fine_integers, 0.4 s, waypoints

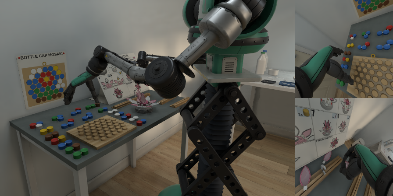R 305 -520 96, 0 -5 -100, -19 -98 5, 0, tips 17 35 106, 19 55 108, 7 44 64, -10 42 58, -22 41 52. L 549 14 165, 0 0 -100, -100 0 0, 96, tips 15 12 123, 21 -106 124, 4 -106 125, -13 -107 122, -28 -104 102. Base. Camera 279 882 476, 0 -95 -32, -100 0 1
30533,-52020,9620,30773,-2931,9,0,1724,3491,10616,1870,5458,10814,676,4427,6438,-1035,4156,5772,-2164,4095,5206,54916,1406,16545,22197,-22199,-38,9600,1511,1200,12309,2107,-10568,12422,401,-10623,12529,-1250,-10687,12155,-2812,-10440,10220,0,0,0

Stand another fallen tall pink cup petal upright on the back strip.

28880,-53875,6293,29612,-9016,-183,53,1830,3950,10435,1979,5111,10595,676,4429,6430,-1053,4171,5769,-2125,4098,5185,54932,1428,16591,22226,-22197,-18,9600,1511,1200,12309,2107,-10568,12422,401,-10623,12529,-1250,-10687,12155,-2812,-10440,10220,15,4,-2
